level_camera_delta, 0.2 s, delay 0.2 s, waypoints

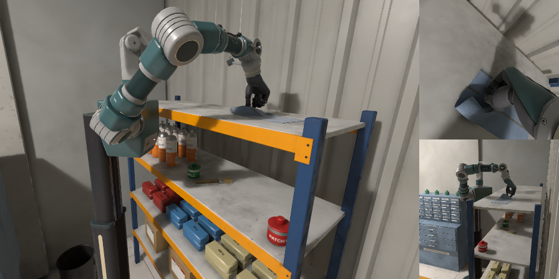R 165 72 796, -20 97 -15, 76 25 60, 0, tips 15 37 125, 16 56 125, 6 43 75, -10 40 66, -22 39 60. Camera 1490, 1 24 97, 100 -3 0

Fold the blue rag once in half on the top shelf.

R500480500503492496508t500496500i498513501m500500500r500500500l500500500
